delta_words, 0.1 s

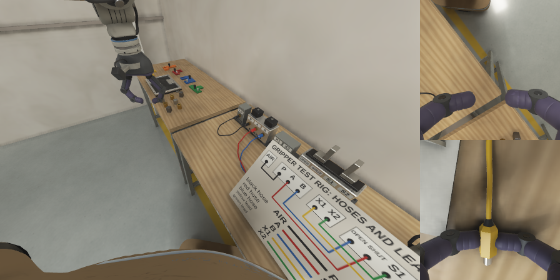R 493 607 16, 0 100 0, 72 1 69, 10, tips 0 -15 129, 0 11 128. L -201 252 402, 0 100 0, -100 0 4, 28, tips 0 23 130, 0 -22 131. Base. Camera 1454, 0 73 68, 100 0 0

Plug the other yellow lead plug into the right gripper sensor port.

R up 5 close 10t500518487i500476484 L right 0 close 1t500500500i500500500 B500500500
